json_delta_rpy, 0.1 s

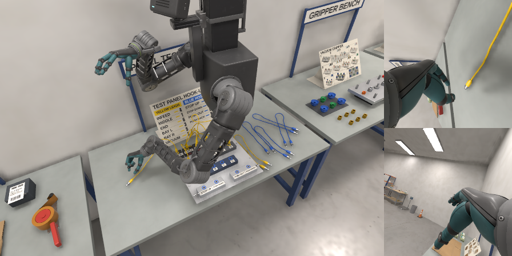R 439 59 696, 47 60 -65, 63 28 72, 96, tips 15 -12 123, 21 106 124, 4 106 125, -13 107 122. L 531 9 101, 51 49 -71, -69 72 0, 14, tips 16 -27 124, 15 -67 125, 6 -43 74, -10 -41 66. Base. Camera 331 868 1109, -14 -72 -68, -96 27 -9

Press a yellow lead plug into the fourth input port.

{"left": {"position": {"x": 7.8, "y": -1.1, "z": -12.9}, "rotation": {"roll": 2.0, "pitch": -1.8, "yaw": -0.4}}}
